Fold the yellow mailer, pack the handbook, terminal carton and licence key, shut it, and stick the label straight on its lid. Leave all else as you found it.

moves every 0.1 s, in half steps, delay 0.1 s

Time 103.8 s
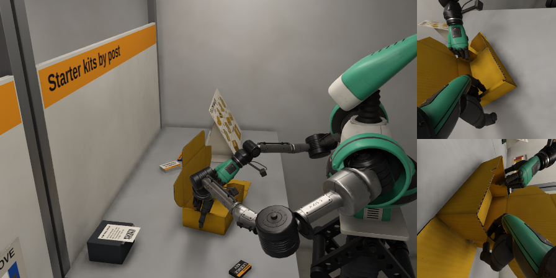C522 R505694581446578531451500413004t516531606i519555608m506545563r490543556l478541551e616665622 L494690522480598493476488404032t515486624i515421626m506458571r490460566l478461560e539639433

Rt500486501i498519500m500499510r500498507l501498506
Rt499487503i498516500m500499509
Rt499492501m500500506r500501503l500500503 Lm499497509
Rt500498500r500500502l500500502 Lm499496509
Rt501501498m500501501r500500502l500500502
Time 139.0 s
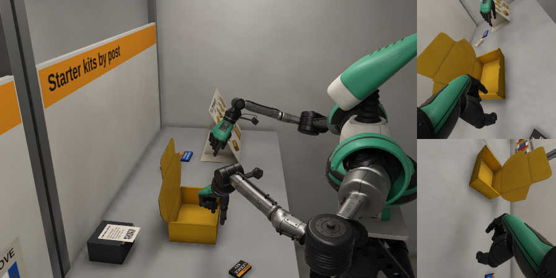C522 R513670630482593534439517422032t515514624i514579625m507543574r490540566l479539560e616641637 L505669497500600500540500409032t515486624i515421626m506457575r490460566l478461560e560625404

R525496574507534508500
R512498539505518504500
hold
R500500500
hold
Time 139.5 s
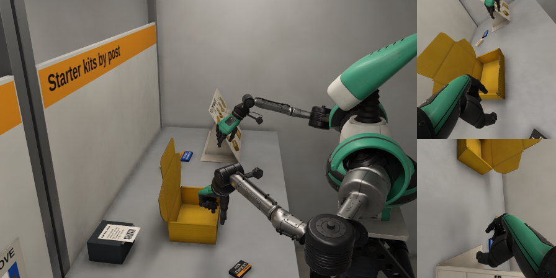C522 R517670644486591540424516437032t515514624i514579625m507543574r490540566l479539560e622639638 L505669497500600500540500409032t515486624i515421626m506457575r490460566l478461560e560625404

hold
Lt500501500i500499500
Lt500506501i501492501m500499511r500500503l501500501
Lt500516501i503486501m499488532r499499525l502503513
Lt500522499i505479499m498458547r497474550l499491537
Lt500520497i505482497m498445538r497444551l493460546
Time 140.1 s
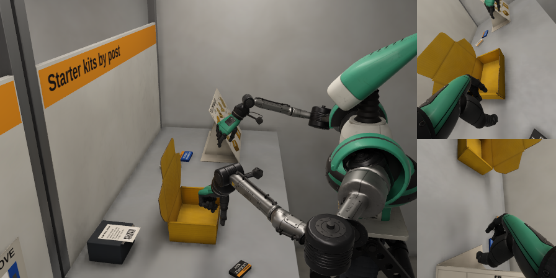C522 R517670644486590540424516437032t515514624i514579625m507543574r490540566l479539560e622639639 L505669497500600500540500409051t515497626i517409627m505452598r489462582l480464568e560625404

Li503489498m499455517r498437529l491434527
Lt500505499i501495499m500476502r500464507l492447506
Lm500488499r501483498l499476496
Lr500493498l502493497
Ll502495497
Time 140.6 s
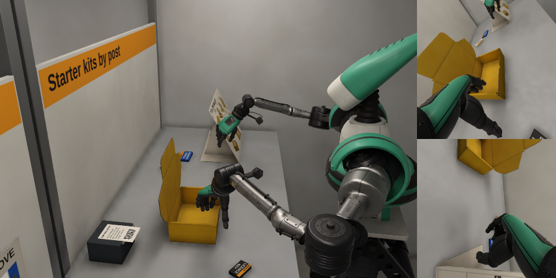C522 R517670644486590540424516437032t515514624i514579625m507543574r490540566l479539560e622639639 L505669497500600500540500408096t515512623i521394624m504396625r488397623l471400605e560625404

Rt500499500i501502500m500500501
Rt500493501i502508501m499501512r500499505l500499501 Lr500499500
Rt500484501i503514501m498511532r499501524l501497513
Rt500478499i505521499m498539546r497526549l499509537
Rt500481497i505518498m498559537r496556549l495541546
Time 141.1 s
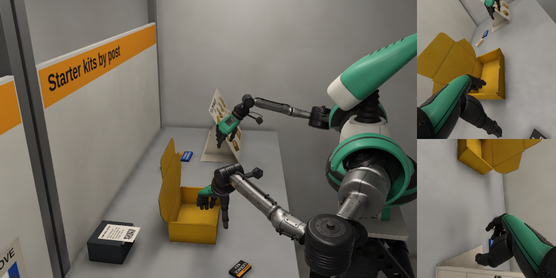C522 R517670644486590540424516437051t515503626i517590626m505548597r490538582l480536568e622639638 L505669497500600500540500409096t515512623i521394624m504394625r487393622l473398603e560625404

Ri503512498m500543519r498557530l491561530
Rm500524502r500538507l494554505
Rt500498500m500511500r501520498l498526495
Rm500508499l500511495
hold
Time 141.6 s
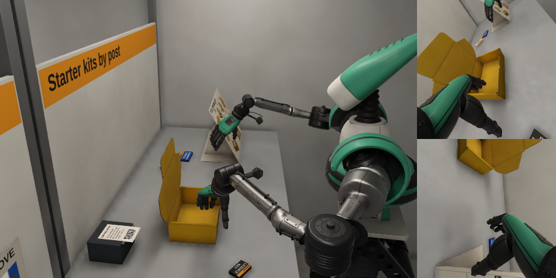C522 R517670644486590540424516437096t515488623i521606624m504604626r488603622l472601604e622639638 L505669497500600500540500409096t515512623i521394624m504394625r487393622l473398603e560625404

hold
Rr500501500l500501499 B500499504
B499495516
B498489532
B498483548
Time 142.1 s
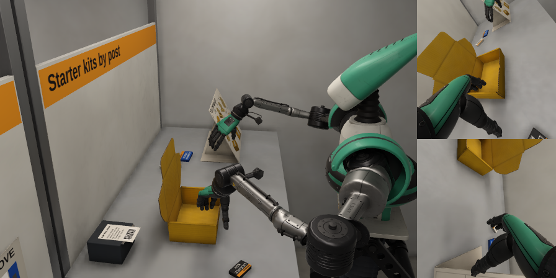C522 R514670641485590540426516435096t515488623i521606624m504606625r488607622l472602604e617639640 L506669494500600500543500410096t515512623i521394624m504394625r487393622l473398603e565625403

B498479561
B497476570
B497475573
B497476571
B498479564
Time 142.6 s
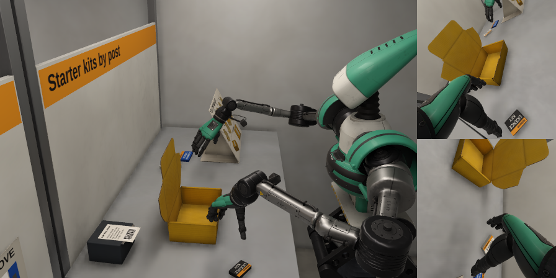C522 R492670624476590535442516420096t515488623i521606624m504606625r488607622l473601604e592639646 L518669479500600500562500422096t515512623i521394624m504394625r487393622l473398603e597625404

B498482553
B498487538
B498493520
hold
hold
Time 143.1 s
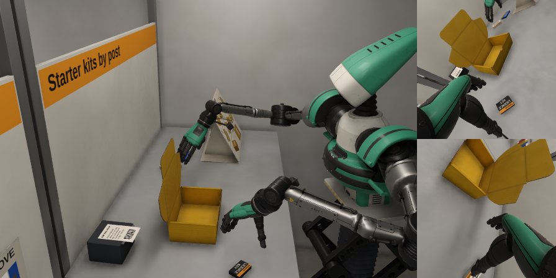C522 R481670612472591532454516413096t515488623i521606624m504606625r488607622l473601604e579639646 L526669471500600500572500431096t515512623i521394624m504394625r487393622l473398603e612625406

hold
hold
hold
hold
hold
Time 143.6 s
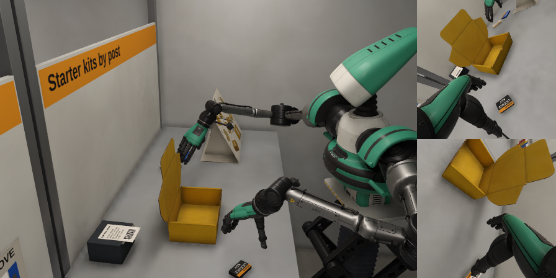C522 R481670611472590532454516413096t515488623i521606624m504606625r488607622l473601604e579639646 L526669471500600500572500431096t515512623i521394624m504394625r487393622l473398603e612625406

hold
R494504529501516504500t500503501i500496501m500495500r500496500l500496502
R487508565503534508500t500509501i500491501m500490500r500490500
R482512598504552514500t500505501i500497501m500497500r500493500l499499501
R478514614504562516500t500518503i500491502m500494501r500494500l499500500
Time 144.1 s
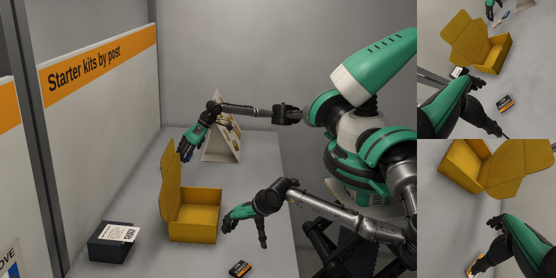C522 R479671620474589537440516421090t515494624i521599625m504599625r488600622l473596607e583637649 L526669471500600500572500431096t515512623i521394624m504394625r487393622l473398603e612625406

R475516623505566518500t500503500i500496500m500496500r500498500
R474516625505566518500t500510501i500494501r500497500
R474516625505566518500t501522500i500490501m500494500r500499500
R474518625507568517500t500496499i500502499m500499500
R474518625507568517500t500505500i500497500m500497501
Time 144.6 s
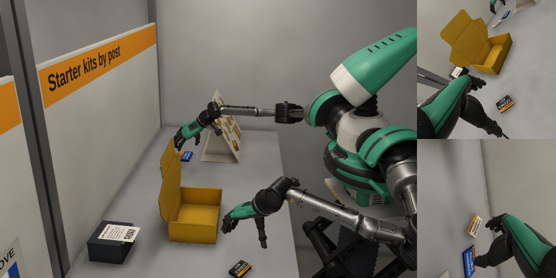C522 R473675651488585551406506468063t515513626i521590627m504593625r488596622l472597606e584638649 L526669471500600500572500431096t515512623i521394624m504394625r487393622l473398603e612625406

R475518619507564517500t500484498i500506498m500502500
R480512598506552513500m500502500
R484510569505538509500
R491504538503520506500
R498502512503508504500t500499500
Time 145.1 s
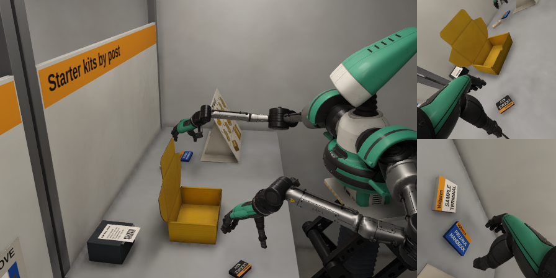C522 R469679676504583555401496513081t515499624i521595625m504595625r488596622l472597606e575642642 L526669471500600500572500431096t515512623i521394624m504394625r487393622l473398603e612625406

hold
hold
hold
R496530503500502500500
R495560507500506500500
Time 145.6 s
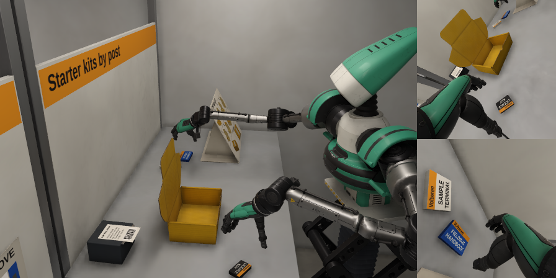C522 R468679677503583556401494514082t515498625i521595625m504595625r488596622l472597606e575643642 L526669471500600500572500431096t515512623i521394624m504394625r487393622l473398603e612625406

R497586505
R499586504500504500500
R500576502
R500554502
R502528500
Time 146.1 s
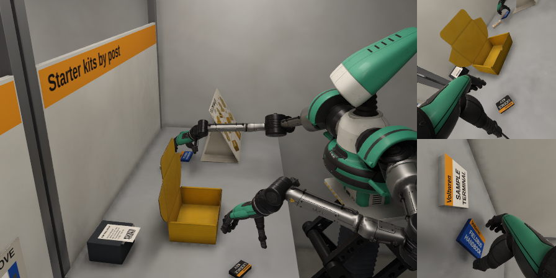C522 R468698678506583556402495518082t515498625i521595625m504595625r488596622l472597606e572648636 L526669471500600500572500431096t515512623i521394624m504394625r487393622l473398603e612625406

hold
hold
R500500500
hold
Rt501504500i500494500m500495500r500495500l500499500
R500496500
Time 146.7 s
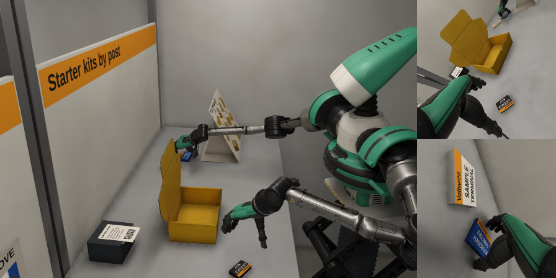C522 R468700678506583556402495518080t514498624i521594625m504594625r488595622l472596606e572649636 L526669471500600500572500431096t515512623i521394624m504394625r487393622l473398603e612625406

Rt501504500i500494500m500495500l500496502
Rt500504500i500494500m500495500r500495500l500492503
R500502500t500504500i500494500m500495500r500495500l501488502
Rt500504500i500494500m500495500r500495500l501492501
R500500500t500504500i500494500m500495500r500495500l500495500
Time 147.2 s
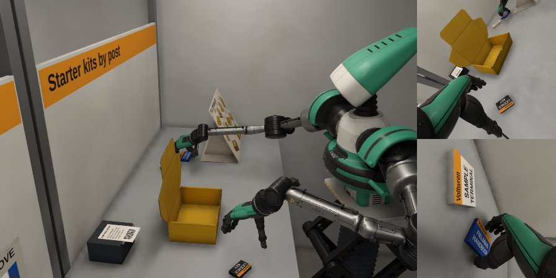C522 R468700678506583556402494518065t515505624i521584625m504586625r488587622l473584609e572649636 L526669471500600500572500431096t515512623i521394624m504394625r487393622l473398603e612625406

Rt500504500i500495500m500495500r500495500l500495500
Rt500504500i500495500m500495500r500495500l500495500
Rt500504500i500495500m500495500r500495500l500495500
Rt501500500i501500500m500495500r500495500l500495500
Ri500501500m500495500r500495500l500495500
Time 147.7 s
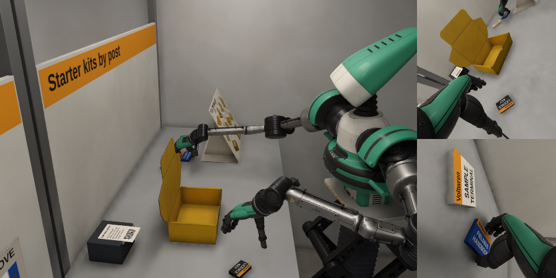C522 R468700678505583556402494518055t515508624i521579625m504578625r488579622l473577609e572649636 L526669471500600500572500431096t515512623i521394624m504394625r487393622l473398603e612625406

Rm500495500r500495500l500495500
Rm500495500r500495500l500495500
Rm500494500r500495500l500495500
Rm500494500r500495500l500495500
Rt500504500i500499500m500499499r500498500l500502500
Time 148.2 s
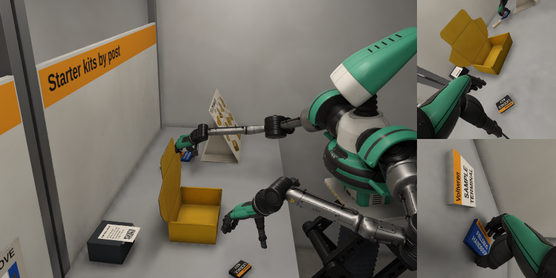C522 R467700678505583556402494518055t515506624i521580625m504573626r488571622l472569609e572649636 L526669471500600500572500431096t515512623i521394624m504394625r487393622l473398603e612625406

Rt500514500i500494500m500497499
Rt501523498i500490499m500495498
Rt501525497i500489499m500492498
R500498500i500489498
R500480500t501525496i500486498m501488497r500498500l500498500
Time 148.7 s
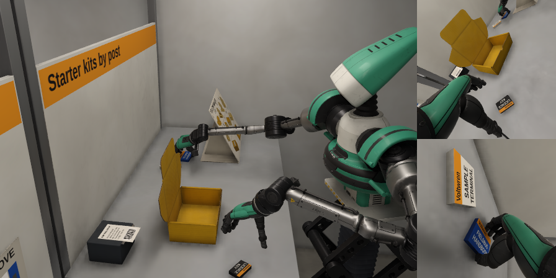C522 R468700678505583556402494518051t516511625i521578625m504575626r488571622l472572609e572649636 L526669471500600500572500431096t515512623i521394624m504394625r487393622l473398603e612625406

R500456500
R498424500e505472521
R498402500
R500402500
R500418500
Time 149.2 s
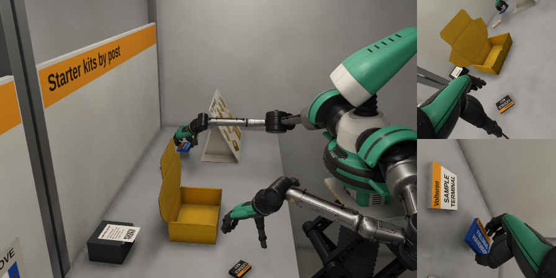C522 R468682678505583556402494518051t516511624i521578626m504575626r488569622l472571609e573643640 L526669471500600500572500431096t515512623i521394624m504394625r487393622l473398603e612625406

R500450500
hold
hold
hold
R508496471496492503500
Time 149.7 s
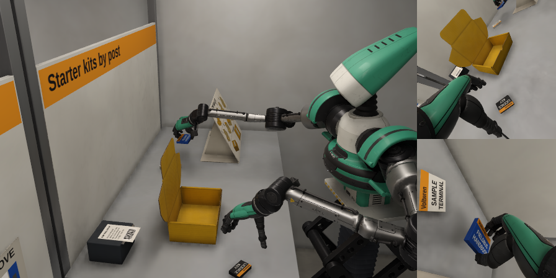C522 R468676678506583556402494518050t516511624i521578626m504575626r488569622l472571609e573641641 L526669471500600500572500431096t515512623i521394624m504394625r487393622l473398603e612625406

R517492435492480503500
R526488399490470503500
R531484378488466502500
R535484366488466500500
R539484363490472499500e529484522
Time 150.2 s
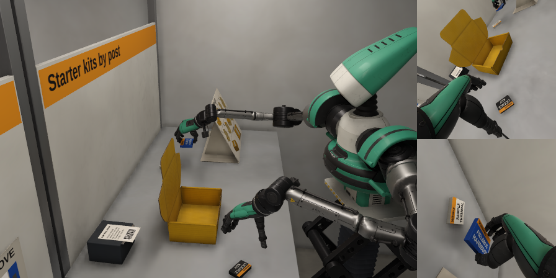C522 R473673653491587549400493495050t516511624i521578626m504575626r488569622l472571609e584640648 L526669471500600500572500431096t515512623i521394624m504394625r487393622l473398603e612625406

R541482365495478497500
R543480364501486494500
R545480364505490491500
R545480362507494491500
R541482363507498491500
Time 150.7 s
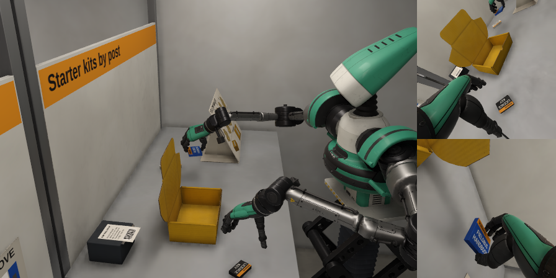C522 R484669619488586549402497482050t516511624i521578626m504575626r488569622l472571609e583642647 L526669471500600500572500431096t515512623i521394624m504394625r487393622l473398603e612625406

R536486361507502493500
R528492359505506495500
R519498356506508497500
R507506355504512499500e424530394
R501512356503516504500e428522383
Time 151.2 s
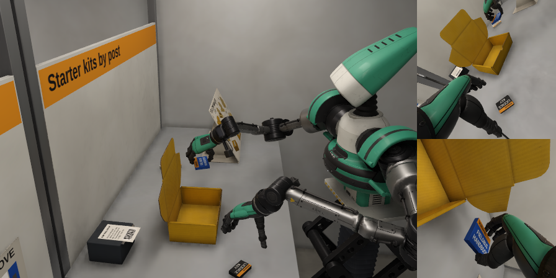C522 R490668584494584554401501488050t516511624i521578626m504575626r488569622l472571609e566652627 L526669471500600500572500431096t515512623i521394624m504394625r487393622l473398603e612625406

R497514357503520506500e437516374
R495514357503520506500e448508366
R495514357503518506500e458500363
R496520363501518506500e473494367
R498542387501514504500
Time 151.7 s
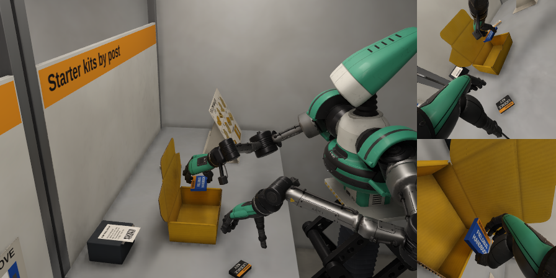C522 R489672549500583556400496505050t516511624i521578626m504575626r488569622l472571609e553653593 L526669471500600500572500431096t515512623i521394624m504394625r487393622l473398603e612625406

R498562417501510504500
R500582458
R502590486
R503588504
R503578504
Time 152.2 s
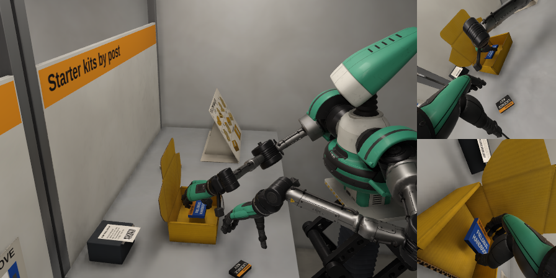C522 R489691537501583556401495510050t516511624i521578626m504575626r488569622l472571609e556658581 L526669471500600500572500431096t515512623i521394624m504394625r487393622l473398603e612625406

R500558502
R500542500
R500522500
hold
hold
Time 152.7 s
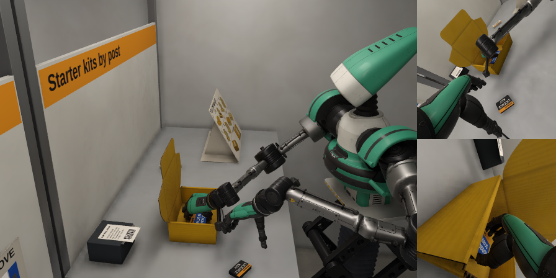C522 R489699537500583556401494509051t516511624i521578626m504575626r488569622l472571609e558661581 L526669471500600500572500431096t515512623i521394624m504394625r487393622l473398603e612625406

R500506502
hold
R502506502500502498500t500512499i500493499m500494498
Rt501500500i500500501m500500501
Rt500499500i500501500m500501500r500501500l500501500
Rt501498500i500501500m500502500r500502500l500502500
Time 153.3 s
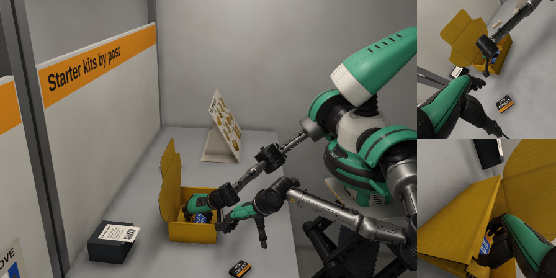C522 R489699537501583556401494510054t515509624i521580626m503575626r488570622l472571609e558661581 L526669471500600500572500431096t515512623i521394624m504394625r487393622l473398603e612625406

Rt501498500i500502499m500503500r500503500l500503500
Rt501497500i500502500m501504500r500504500l500504500
Rt501492500i500508500m501514500r500512500l500513500
Rt501485500i500515500m501518500r500522500l500521498
Rt501484499i500518499m500516499l500519497
Rt502487498i501515498m500507499r500512499
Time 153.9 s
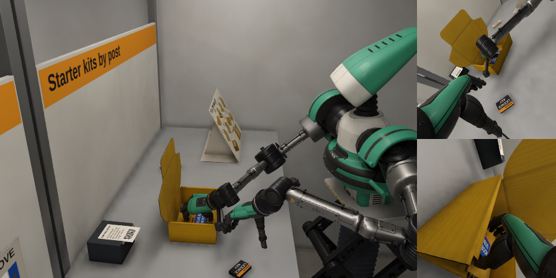C522 R489700537501583556401494510077t514499625i521591626m504591626r488587622l472590609e559661581 L526669471500600500572500431096t515512623i521394624m504394625r487393622l473398603e612625406

Ri500505499
Ri500497500m500499500
Rt502499500i500494501
Rt502501501
R500482500t501507502i500496501m500499500
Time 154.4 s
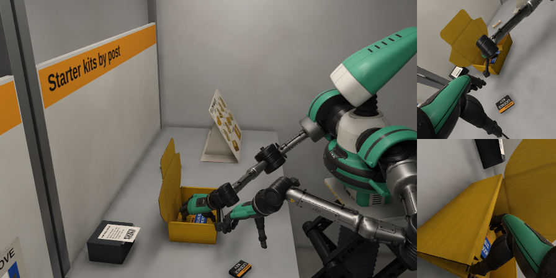C522 R489700538501583556401495510090t515490623i521596625m504595625r488595621l472596607e559661581 L526669471500600500572500431096t515512623i521394624m504394625r487393622l473398603e612625406

R498450500t501515503i500493501m500497500e485482508
R498414500t500523502i500490501m500495500
R498392500t500525501i500489501m500494500
R501392522490496503500t499495499i500504499m500502500
R507410560471490512500i500509499
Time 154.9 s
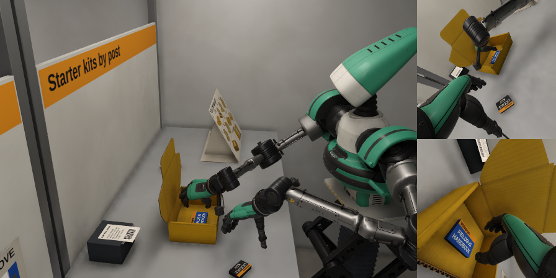C522 R489680538500584554401494509058t515515626i521585626m504590625r488595621l472596607e554655584 L526669471500600500572500431096t515512623i521394624m504394625r487393622l473398603e612625406

R511444602455484521500i500509499m500505500
R515474629443480526500t500494499e578536691
R517494643440478529500
R519500645438476529500
R516502641442480529500
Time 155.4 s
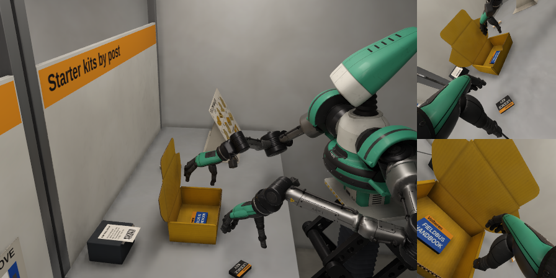C522 R492673567474596508404474499080t515499625i521594625m504594625r488595621l472596607e577661629 L526669471500600500572500431096t515512623i521394624m504394625r487393622l473398603e612625406

R509498634449488526500
R501496629459498522500e614390615
R484490624479518511500e560408568
R466486616500538500500
R452484600519554489500
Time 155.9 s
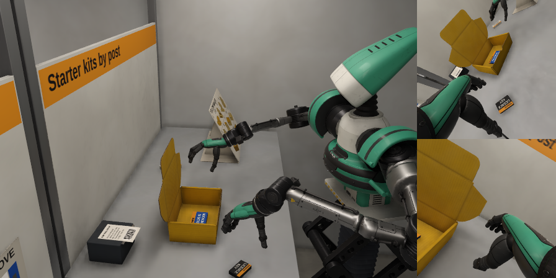C522 R489672598459590486409461514080t515499625i521594625m504594625r488595621l472596607e600642654 L526669471500600500572500431096t515512623i521394624m504394625r487393622l473398603e612625406

R446488585528562482500
R437490580529566476500
R429498585521566475500
R417508595505558477500
R410522604487550482500
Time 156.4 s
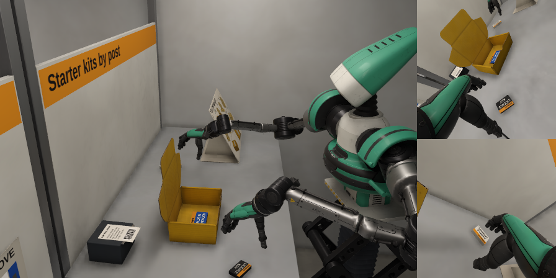C522 R473670623478596518421472555080t515499625i521594625m504594625r488595621l472596607e578653638 L526669471500600500572500431096t515512623i521394624m504394625r487393622l473398603e612625406

R410530604474542488500
R415536595467534493500
R430532577469526496500
R447524554476520499500
R470512527488510500500
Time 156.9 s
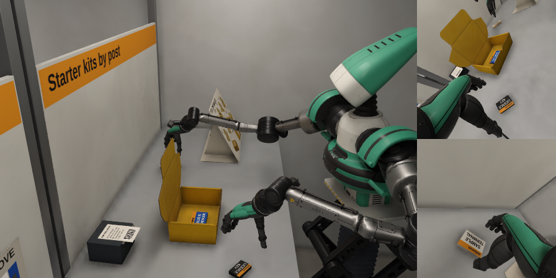C522 R454678645488599497439495579080t515499625i521594625m504594625r488595621l472596607e560646624 L526669471500600500572500431096t515512623i521394624m504394625r487393622l473398603e612625406

R487502506496504501500
R497498496
hold
hold
R496528499
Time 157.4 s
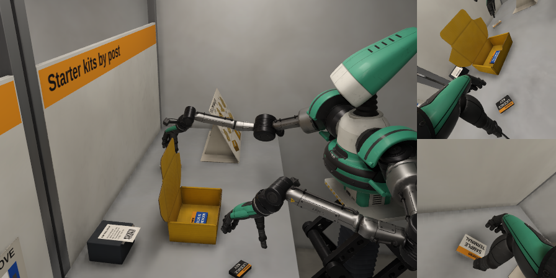C522 R453678646488599496440496580080t515499625i521594625m504594625r488595621l472596607e559644623 L526669471500600500572500431096t515512623i521394624m504394625r487393622l473398603e612625406

R492560499
R492584497
R494586499
R500574498
R502552500
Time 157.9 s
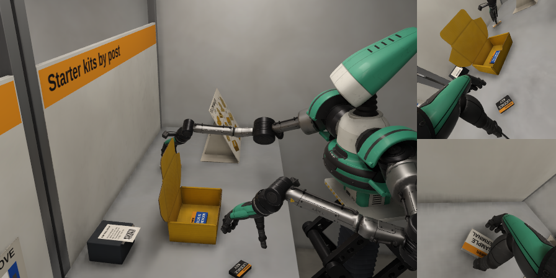C522 R451697646488599495440497580080t515499625i521594625m504594625r488595621l472596607e557647618 L526669471500600500572500431096t515512623i521394624m504394625r487393622l473398603e612625406

R502526500
hold
hold
R500498500t500502500i500497500m500497500r500496500l500490503
R500496500t500504500i500495500m500495500r500494500l500488503
Rt500504500i500495500m500495500r500494500
